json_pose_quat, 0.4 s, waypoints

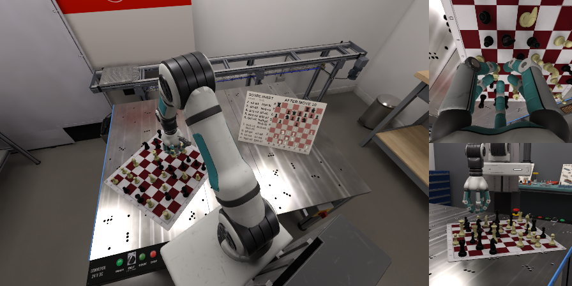R 586 -31 118, 1 0 -100, 53 85 0, 29, tips 0 -23 146, 21 -7 146, 13 18 146, -13 18 146, -21 -7 146. Base. Camera 2 143 902, 50 -36 -78, -58 -81 0
{"arm": {"position": [0.586, -0.031, 0.118], "rotation": [0.003, 0.274, 0.962, 0.000], "gripper": 0.029, "thumb": [0.000, -0.023, 0.146], "index": [0.021, -0.007, 0.146], "middle": [0.013, 0.018, 0.146], "ring": [-0.013, 0.018, 0.146], "little": [-0.021, -0.007, 0.146]}, "base": [0.000, 0.000, 0.000]}

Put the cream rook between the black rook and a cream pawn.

{"arm": {"position": [0.640, -0.027, 0.110], "rotation": [0.000, 0.324, 0.946, -0.001], "gripper": 0.031, "thumb": [0.000, -0.023, 0.147], "index": [0.022, -0.007, 0.147], "middle": [0.014, 0.019, 0.147], "ring": [-0.014, 0.019, 0.147], "little": [-0.022, -0.008, 0.147]}}
